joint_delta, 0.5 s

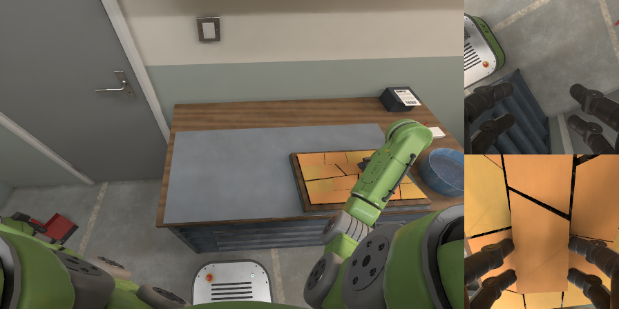R joints 41 -1 46 72 118 135 80, 410 -546 77, 1 -27 -96, 100 8 -1, 52, tips 18 -34 146, 18 34 146, -18 34 146, -18 -35 147. L joints 66 -30 84 64 76 -165 -110, 228 525 119, 0 0 -100, 48 87 0, 56, tips 18 36 147, 18 -36 146, -18 -36 147, -18 37 147. Torso joints 766. Base. Head -3 56. Camera 103 -3 720, 56 -3 -83, -5 -100 0

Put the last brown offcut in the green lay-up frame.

R498497500502499501502484t500509498i500486497m500487497r500515497 L500500500500500500500501t500499500i500499500m500500500r500500500 B500500500
